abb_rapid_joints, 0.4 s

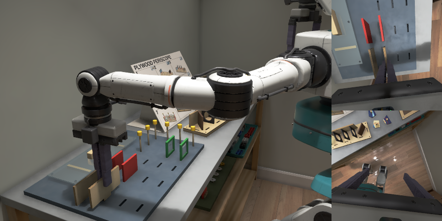R joints 112 40 -68 110 -59 115 -98, 336 -162 295, 0 0 -100, 0 -100 0, 128. L joints 89 110 -87 72 -90 92 -93, 184 741 67, 0 0 -100, -82 -58 0, 5. Torso joints 250. Base. Camera -465 907 483, 83 -45 -34, -48 -88 -2
T_ROB_R: MoveAbsJ [112.1,39.6,-68.3,110.5,-58.7,115.3,-98.5], vmax, fine, tool0;
T_ROB_R: g_MoveTo 128.0;
T_ROB_L: MoveAbsJ [89.2,110.4,-87.4,72.0,-90.3,91.8,-93.2], vmax, fine, tool0;
T_ROB_L: g_MoveTo 4.9;
Set_torso [250.1];
Set_base [0.0,0.0,0.0];

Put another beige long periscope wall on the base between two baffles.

T_ROB_R: MoveAbsJ [112.2,39.5,-68.2,110.3,-58.6,115.4,-98.5], vmax, fine, tool0;
T_ROB_L: MoveAbsJ [87.3,108.9,-72.1,72.4,-93.9,105.0,-91.7], vmax, fine, tool0;
T_ROB_L: g_MoveTo 0.0;
Set_base [0.1,0.1,0.0];
